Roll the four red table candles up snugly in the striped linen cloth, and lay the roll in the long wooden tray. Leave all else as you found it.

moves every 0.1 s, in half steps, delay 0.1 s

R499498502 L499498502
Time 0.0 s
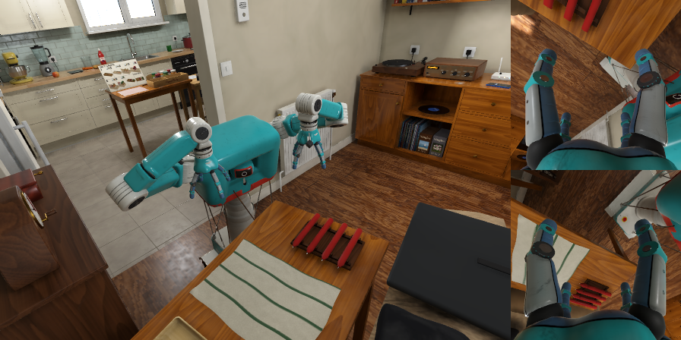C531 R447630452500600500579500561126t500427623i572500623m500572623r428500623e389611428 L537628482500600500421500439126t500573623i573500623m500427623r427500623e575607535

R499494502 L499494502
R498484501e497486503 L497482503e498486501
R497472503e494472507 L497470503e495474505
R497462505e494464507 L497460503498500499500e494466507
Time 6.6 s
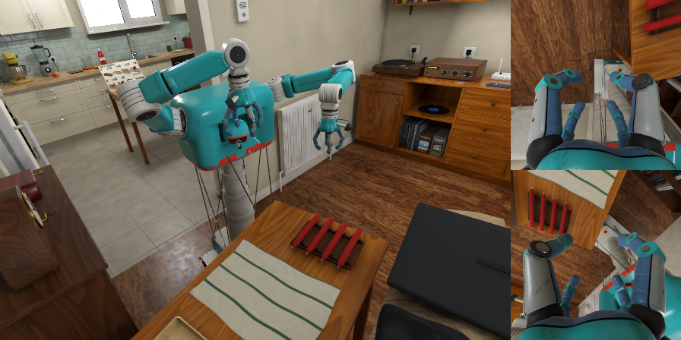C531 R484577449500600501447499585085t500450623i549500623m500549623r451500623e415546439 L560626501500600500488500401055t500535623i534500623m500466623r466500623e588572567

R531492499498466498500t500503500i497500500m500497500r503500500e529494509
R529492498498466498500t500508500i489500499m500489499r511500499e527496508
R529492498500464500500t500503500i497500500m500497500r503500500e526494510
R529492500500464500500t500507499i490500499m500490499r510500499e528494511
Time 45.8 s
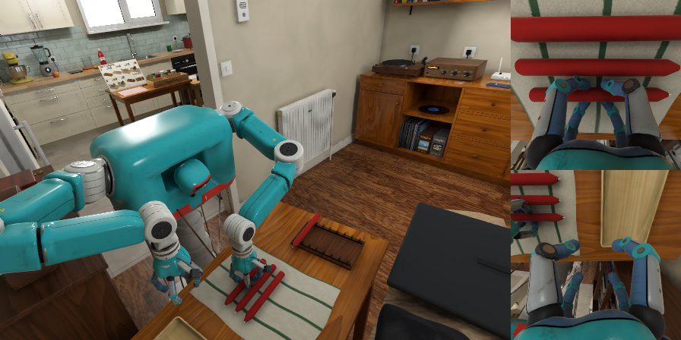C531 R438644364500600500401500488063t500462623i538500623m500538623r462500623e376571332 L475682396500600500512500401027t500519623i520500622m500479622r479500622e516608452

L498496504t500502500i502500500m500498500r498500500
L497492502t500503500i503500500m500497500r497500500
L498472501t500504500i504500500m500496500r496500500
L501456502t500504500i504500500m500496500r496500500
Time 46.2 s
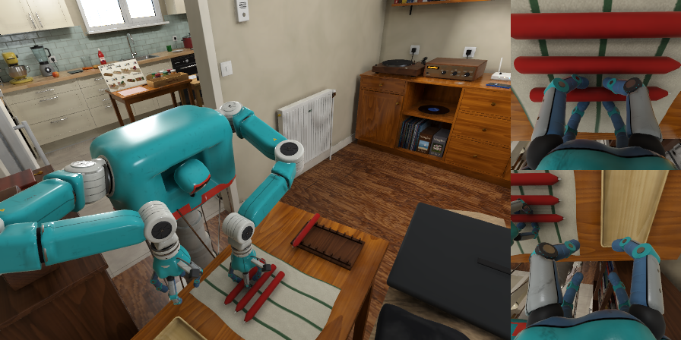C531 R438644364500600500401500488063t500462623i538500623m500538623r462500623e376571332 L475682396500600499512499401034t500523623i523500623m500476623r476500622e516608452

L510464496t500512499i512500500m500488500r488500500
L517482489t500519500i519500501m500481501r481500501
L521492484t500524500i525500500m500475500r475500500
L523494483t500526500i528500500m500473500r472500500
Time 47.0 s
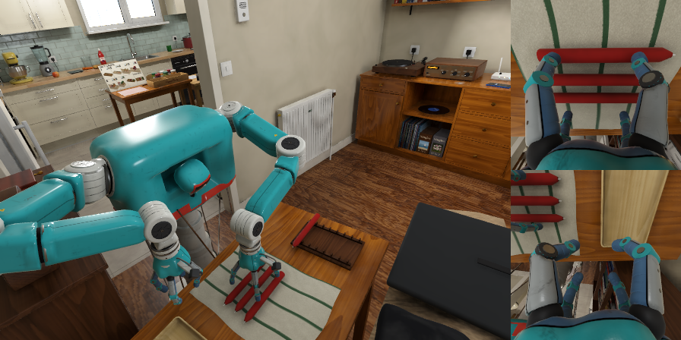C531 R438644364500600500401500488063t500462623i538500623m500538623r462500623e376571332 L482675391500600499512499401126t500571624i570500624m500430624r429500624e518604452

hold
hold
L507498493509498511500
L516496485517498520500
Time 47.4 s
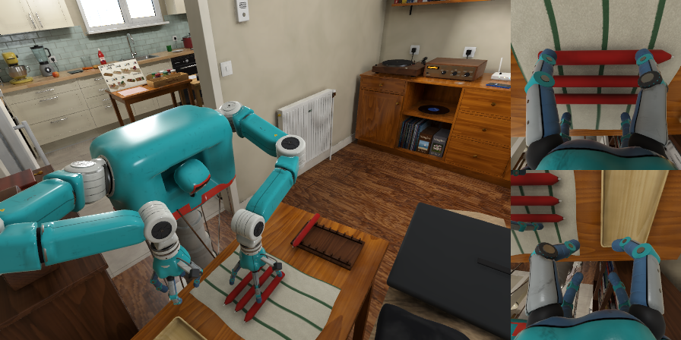C531 R438644364500600500401500488063t500462623i538500623m500538623r462500623e376571332 L482675391500600499512499401126t500573623i573500623m500428623r427500623e518604452

L520498483520500525500
L518500484518502524500
L511514491511500514500
L502524499
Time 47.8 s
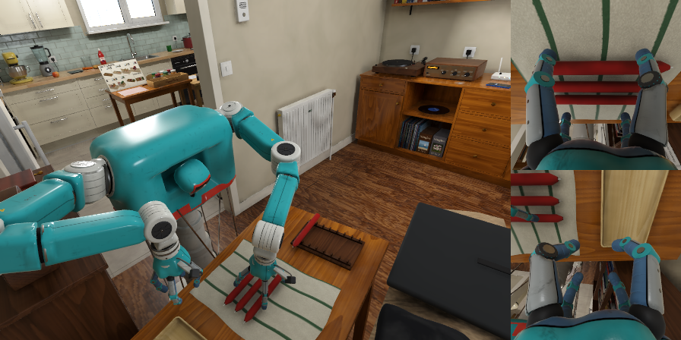C531 R438644364500600500401500488063t500462623i538500623m500538623r462500623e376571332 L486676387482597514511516402126t500573623i573500623m500427623r427500623e513607449

L493516507500500500500
L486504511
L484498512
L484498512
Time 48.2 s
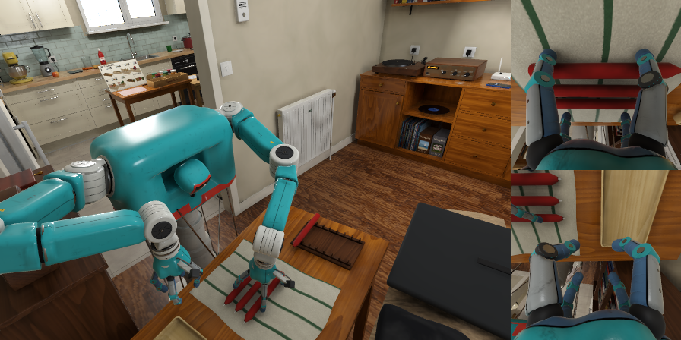C531 R438644364500600500401500488063t500462623i538500623m500538623r462500623e376571332 L484679389481597515511517402126t500573623i573500623m500427623r427500623e511610449

L482496513
L482498513499500498500
L488502510491500489500
L493506507484500479500
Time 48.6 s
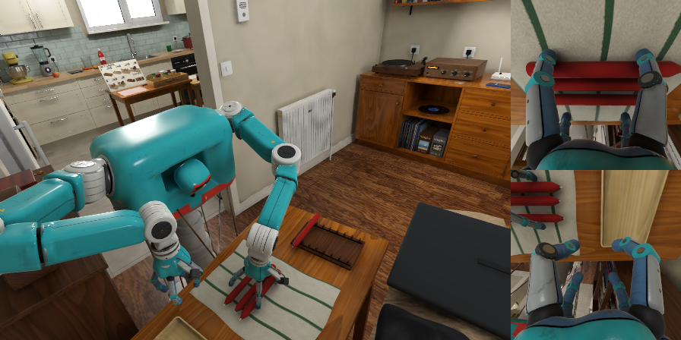C531 R438644364500600500401500488063t500462623i538500623m500538623r462500623e376571332 L481680391482597514511517402126t500573623i573500623m500427623r427500623e513610450

L494508506482500476500
L493508504481500477500t500495500i496500500m500504500r504500500
L498504501487500487500t500494500i495500500m500505500r505500500
L503500498t500491500i492500500m500508500r508500500
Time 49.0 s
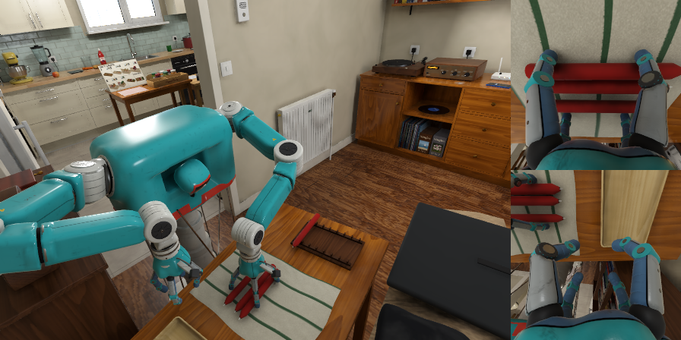C531 R438644364500600500401500488063t500462623i538500623m500538623r462500623e376571332 L480682392499600500512500401126t500570623i570500624m500430623r430500623e516608451

L507496496t500494501i497500501m500503501r504500501
L504496495t500493502i489500503m500511503r511500503
L504496495t500497500i494500500m500506500r506500500
L505496497t500493499i492500499m500508499r509500499
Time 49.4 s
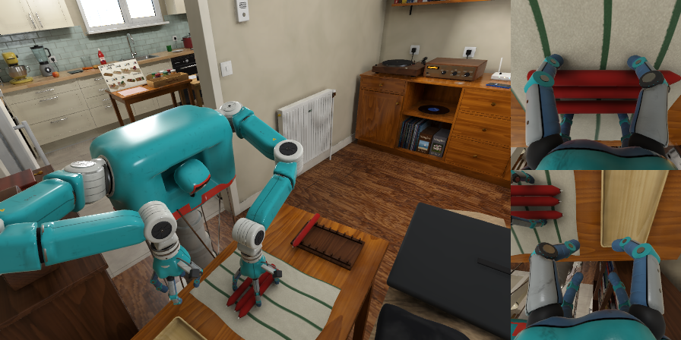C531 R438644364500600500401500488063t500462623i538500623m500538623r462500623e376571332 L482683391500600500512500401110t500562624i562500625m500438625r439500625e516607451

L503496498t500493499i494500498m500506498
Lt500498500i497500500m500503500r503500500
Lt500503499i500500499m500500499r501500499
Lt500499500i499500500m500501500
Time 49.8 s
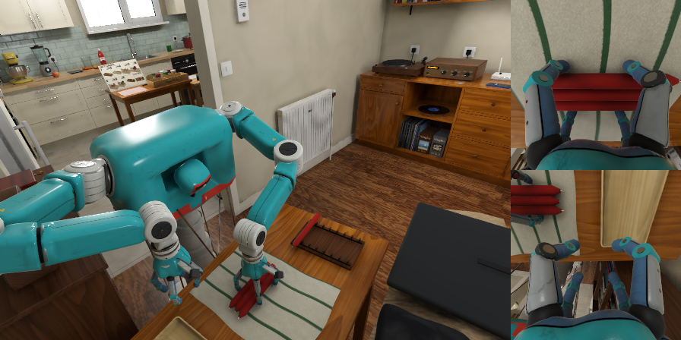C531 R438644364500600500401500488063t500462623i538500623m500538623r462500623e376571332 L483683390500600500512500401097t500556623i555500624m500445624r445500624e516608451

Lt500498500i496500500m500504500r504500500
Lt500490501i486500500m500514500r514500500
Lt500496500i496500500m500504500r505500500
Lt500501500i502500500m500497500r497500500
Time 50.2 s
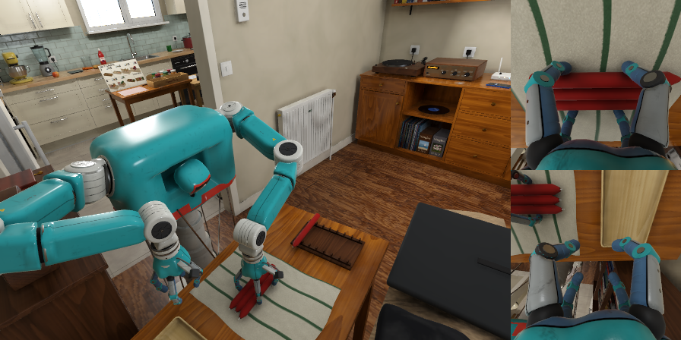C531 R438644364500600500401500488063t500462623i538500623m500538623r462500623e376571332 L483683390500600500512500401090t500553624i551500624m500449624r450500623e516608451

Li503500499m500496499r495500499
Li503500499m500496499r495500499
Lr498500500
Li501500500m500499500
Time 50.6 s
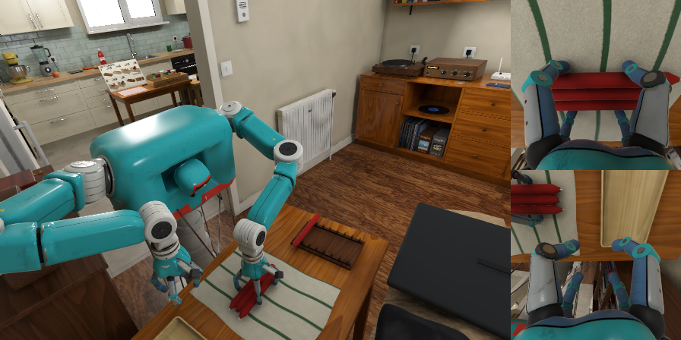C531 R438644364500600500401500488063t500462623i538500623m500538623r462500623e376571332 L483683390500600500512500401096t500555624i555500623m500445623r445500623e516608451

Li499500500m500501500
Lt500504499i504500500m500496500r496500500
L498494501t500509499i509500500m500491500r491500500
L498488501t500509500
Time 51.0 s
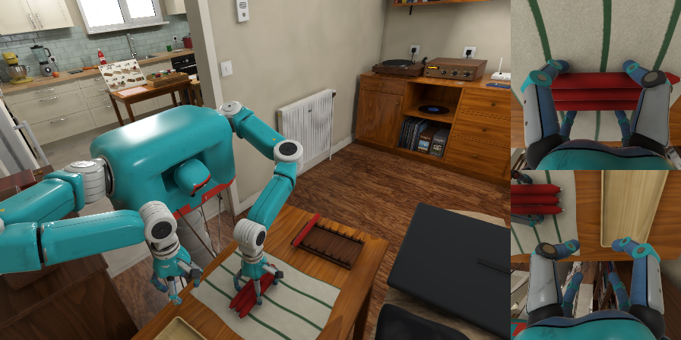C531 R438644364500600500401500488063t500462623i538500623m500538623r462500623e376571332 L483683390500600500512500401100t500557623i557500623m500443623r443500623e516608451

L498472501
L500456504t500492501i493500500m500506500r506500500
L509446514t500482500i488500500m500512500r512500500
L523446528t500486500i488500500m500512500r512500500
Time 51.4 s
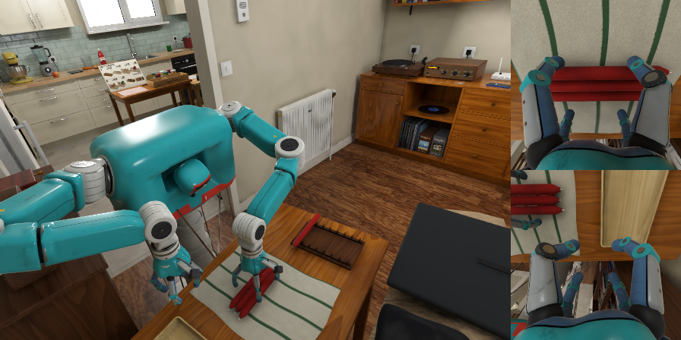C531 R438644364500600500401500488063t500462623i538500623m500538623r462500623e376571332 L483676391500600499512500401105t500559624i559500623m500440623r440500623e517605451

L541462550t500494499i488500500m500512500r512500500
L557480568i488500500m500512500r512500500
L565490577502498499500t500499500i488500500m500512500r512500500
L567494576t500496500i488500500m500512500r512500500
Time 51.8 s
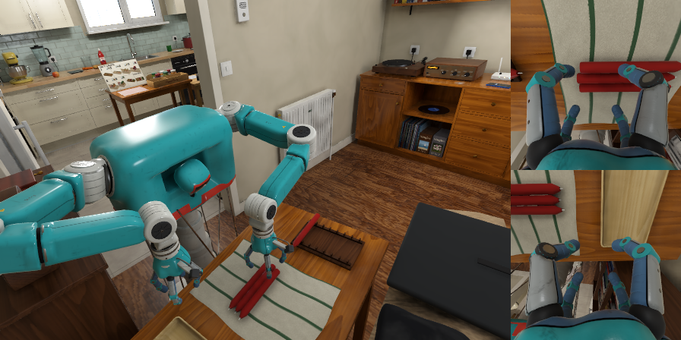C531 R438644364500600500401500488063t500462623i538500623m500538623r462500623e376571332 L493670402500600499512499401080t500549623i544500623m500455623r455500623e528599461

L566492574t500492500i495500500m500505500r505500500
L565490577t500491500i495500500m500505500r505500500
L567490581500498500500t500498500i498500500m500502500r502500500
L567490581t500496499i490500498m500510498r510500498
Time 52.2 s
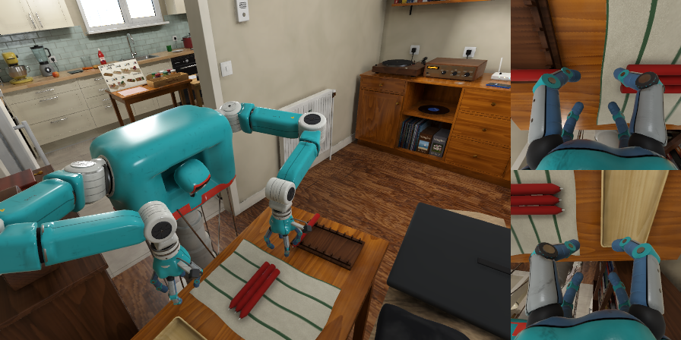C531 R438644364500600500401500488063t500462623i538500623m500538623r462500623e376571332 L508668419500600500513500401064t500540623i536500623m500463623r463500623e539596479

L567492581t500496500i498500500m500502500r502500500
L567492581t500495500
L567492581t500499500i501500500m500499500r499500500
L561494570t500495499i493500498m500508498r508500498e507476578
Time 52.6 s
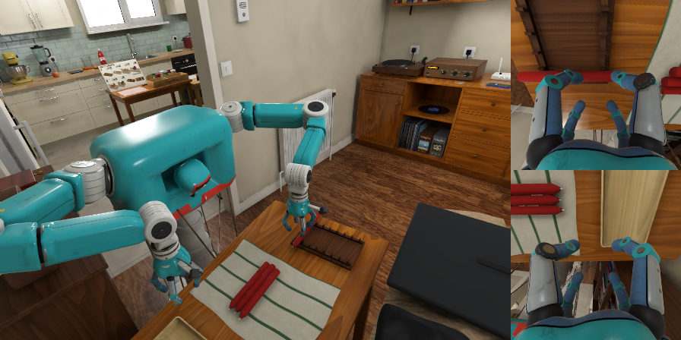C531 R438644364500600500401500488063t500462623i538500623m500538623r462500623e376571332 L523667437500600499514499401056t500536623i533500623m500467623r467500623e546593500

L534496540t500498500i501500500m500499500r499500500
L510496512i503500501
hold
L498496501500498500500
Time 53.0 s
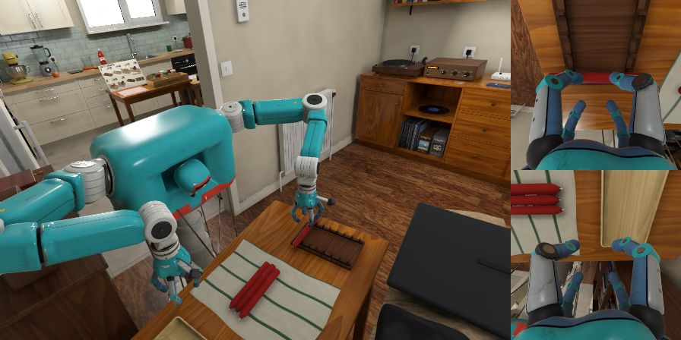C531 R438644364500600500401500488063t500462623i538500623m500538623r462500623e376571332 L530667444500600500514500401054t500534623i533500623m500467623r467500623e546589511

hold
hold
L499522498
L498548497502502499500
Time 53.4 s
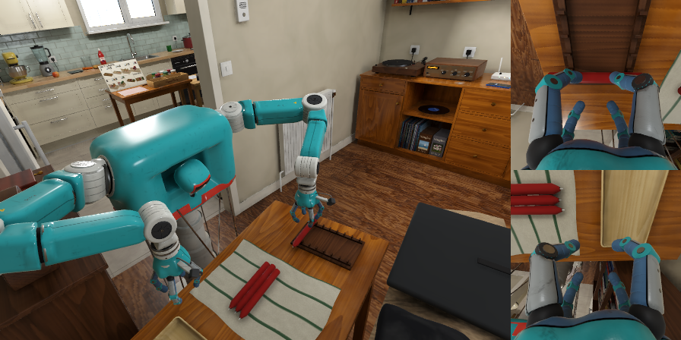C531 R438644364500600500401500488063t500462623i538500623m500538623r462500623e376571332 L530668444500600499515499401055t500534623i534500623m500466623r466500623e546589511

L499552498
L500544500500500500500
L499524503
hold
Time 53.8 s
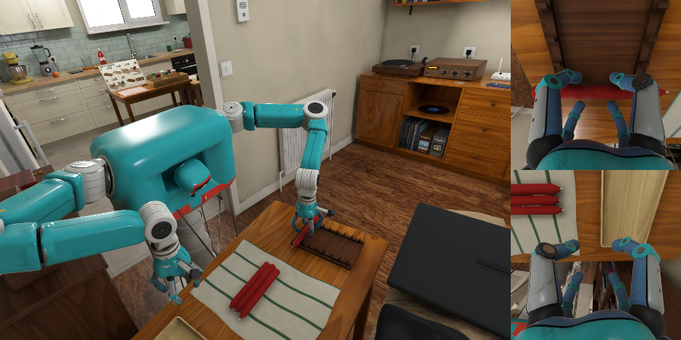C531 R438644364500600500401500488063t500462623i538500623m500538623r462500623e376571332 L530679444500600500514500401055t500534623i534500623m500466623r466500623e546596508

hold
Lt500496500i496500500m500504500r504500500
Lt500488500i488500500m500511500r512500500
Li488500500m500511500
Lt500492500i492500500
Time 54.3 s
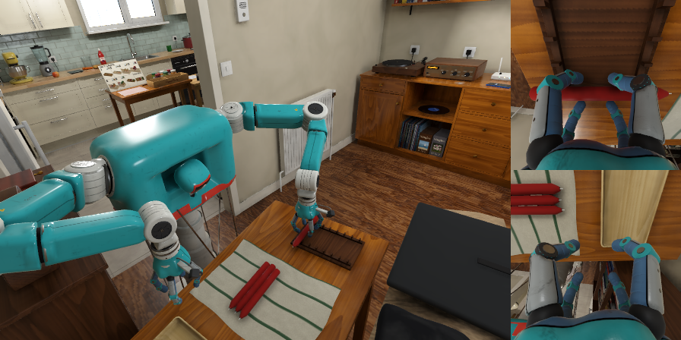C531 R438644364500600500401500488063t500462623i538500623m500538623r462500623e376571332 L530679444500600500514500401051t500532623i532500623m500468623r468500623e546597508

Lt500496499i493500498m500506498r506500498
Lt500492496i488500494m500512495r512500495
Lt500491496i486500494m500512495r513500494
Li488500495
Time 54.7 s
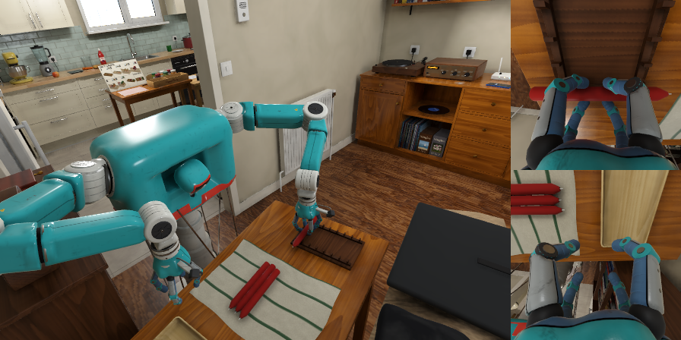C531 R438644364500600500401500488063t500462623i538500623m500538623r462500623e376571332 L530679444500600500514500401030t500522622i522500622m500478622r478500622e546597508

L498494501r511500496
L500484500r510500496
L500470500
L499452503
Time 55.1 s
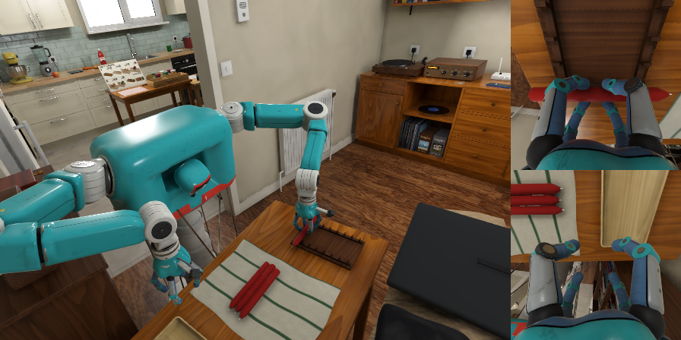C531 R438644364500600500401500488063t500462623i538500623m500538623r462500623e376571332 L530678444500600500514500401029t500521622i521500622m500479622r479500622e546596509

L498444504
L497460502
L498484501
hold
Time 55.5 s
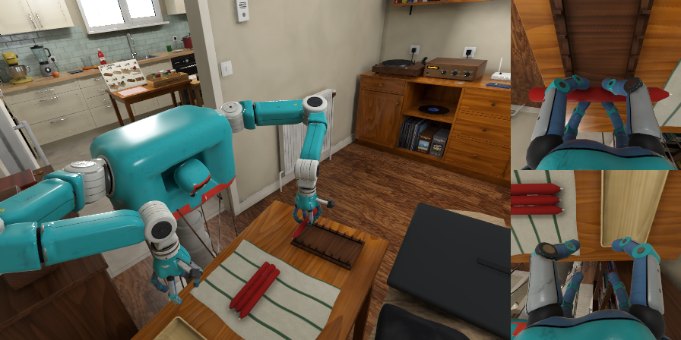C531 R438644364500600500401500488063t500462623i538500623m500538623r462500623e376571332 L530669444500600500514500401028t500521622i521500622m500479622r479500622e546591510

hold
L473496468
L447496434
L438494421e488512410
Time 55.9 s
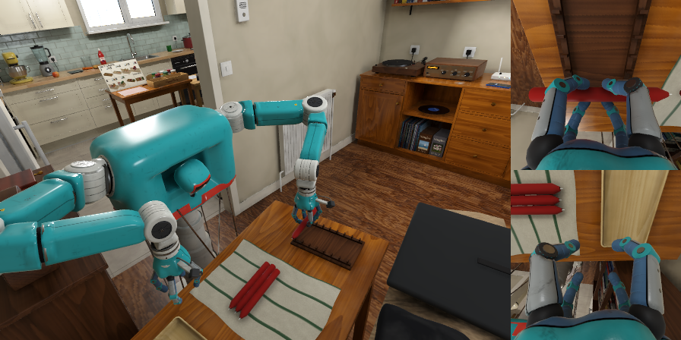C531 R438644365500600500401500488063t500462623i538500623m500538623r462500623e376571332 L529669444500600500514500401028t500521622i521500622m500479622r479500622e546592507

L438494423500502500500e482506407
L437494426
L438494428
L439492425
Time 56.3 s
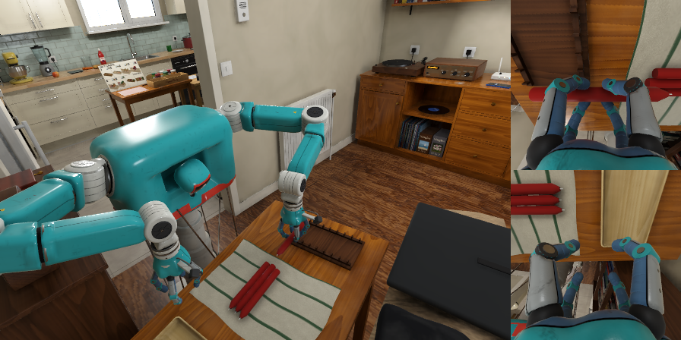C531 R438644365500600500401500488063t500462623i538500623m500538623r462500623e376571332 L514669424500600501513501401028t500521622i521500622m500479622r479500622e543594487

L439494425
L434494426499502498500
L433492427
L434494426
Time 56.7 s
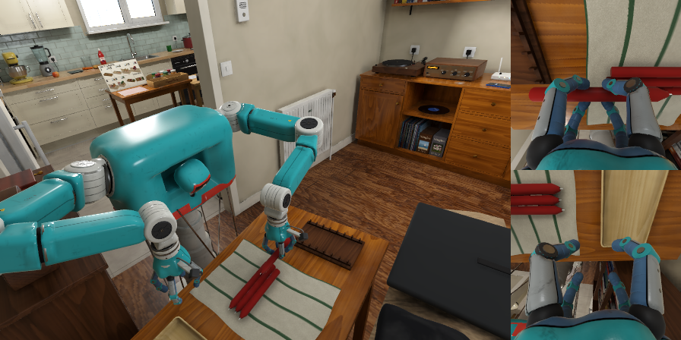C531 R438644364500600500401500488063t500462623i538500623m500538623r462500623e376571332 L502668410500600501513501401028t500521622i521500622m500479622r479500622e534597469

L440498427
L450506439498502501500
L462514455m500511496r511500495
L480526475i490500496m500510496r510500496
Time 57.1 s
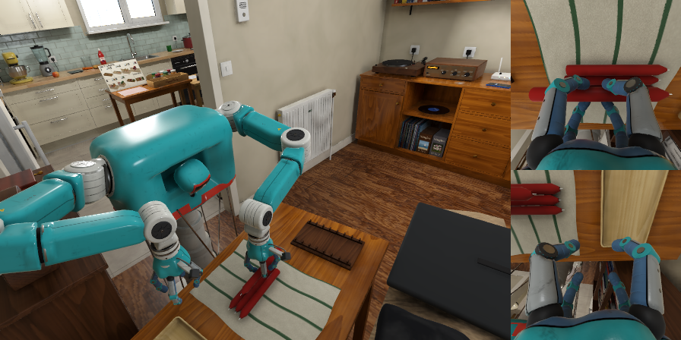C531 R438644364500600500401500488063t500462623i538500623m500538623r462500623e376571332 L487669392500600501512501401028t500521622i521500622m500479622r479500622e521599454

L491534489
L496524498
L498512501
hold
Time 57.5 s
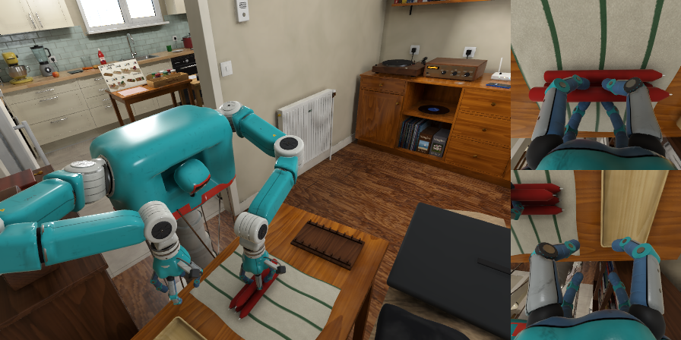C531 R438644364500600500401500488063t500462623i538500623m500538623r462500623e376571332 L485675388500600500511500401028t500521622i521500622m500479622r479500622e516603451

hold
hold
hold
hold
hold
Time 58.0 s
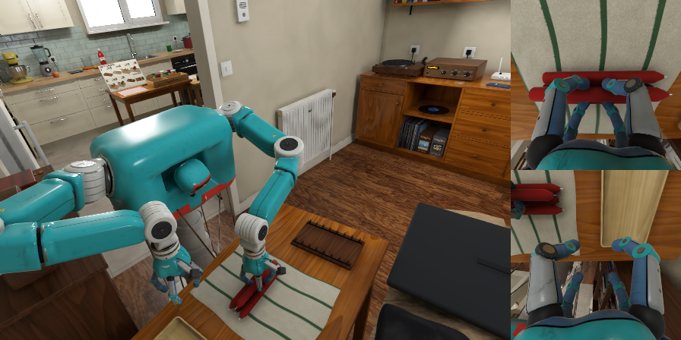C531 R438644364500600500401500488063t500462623i538500623m500538623r462500623e376571332 L485676388500600500512500401028t500521622i521500622m500479622r479500622e516604451

hold
R503524527498500497500 L503500501
R506552551496500493500 L504506500t500495498i492501497m500507497r508501497
R508564558494500494500 L503506498t500498499i497500499m500503499r503500499
R508564558493500493500 L500500500t500501500i501500500m500499500r499500500
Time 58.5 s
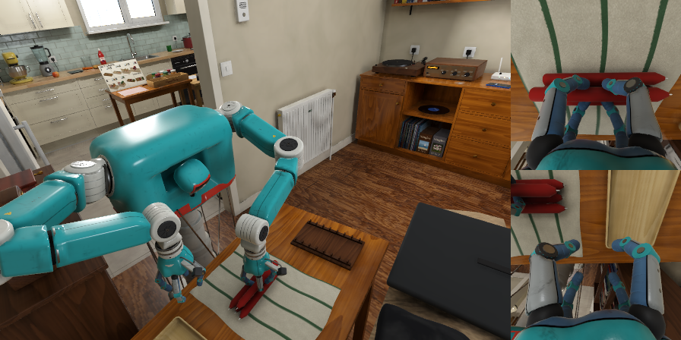C531 R439650370502600498401502488063t500462623i538500623m500538623r462500623e381574331 L485677388500600500512500401028t500521622i521500622m500479622r479500622e516604451

R508562561495500492500 L498498501t500502500i502500500m500498500r498500500
R508560561495500492500 L498494501t500503500i503500500m500497500r497500500
R507560560495500492500 L498480501t500504500i504500500m500496500r496500500
R506558555496500493500 L497462502t500504500i505500500m500495500r495500500
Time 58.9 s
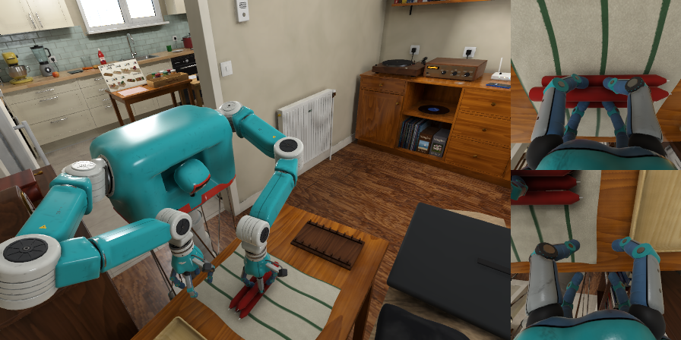C531 R441665383508600494401507488063t500462623i538500623m500538623r462500623e395586332 L485678388500600500512500401034t500524622i523500622m500477622r477500622e516605451

R503534536497500495500 L495450508t500509501i509500501m500491501r491500501
L493446519499498498500r492500501
L487464546498498497500m500494501
R498496501 L479486572497500495500t500503500i504500500m500496500r496500500
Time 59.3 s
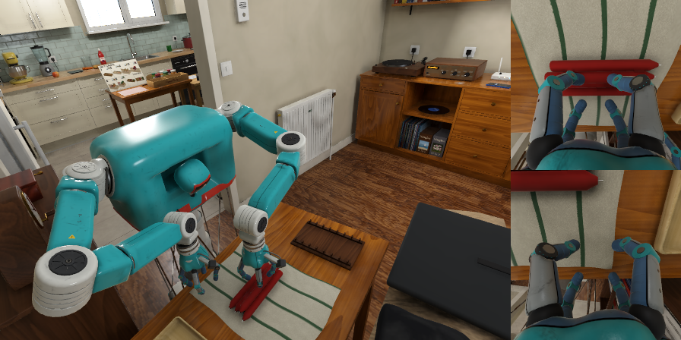C531 R442673390511599491401510488063t500462623i538500623m500538623r462500623e403596335 L485669390501600499512499401049t500532623i531500623m500469623r469500623e519599452

L475504589496500493500t500503500i504500500m500496500r496500500
L474512594496500493500t500504500i504500500m500496500r496500500
L474514597496500493500t500504500i504500500m500496500r496500500
L475512599496500493500
